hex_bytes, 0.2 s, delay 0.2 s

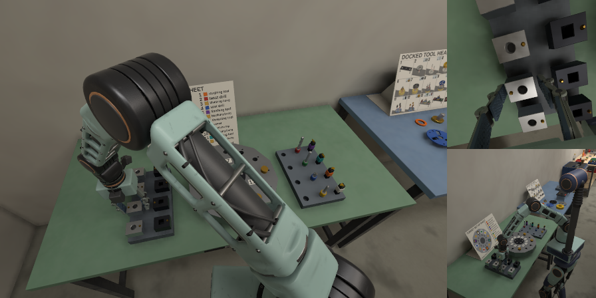R -314 682 322, -1 100 0, 98 0 21, 66. Base. Camera 724, 0 76 65, 100 0 0

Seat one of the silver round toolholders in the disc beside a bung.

800800800800800800B44800800800
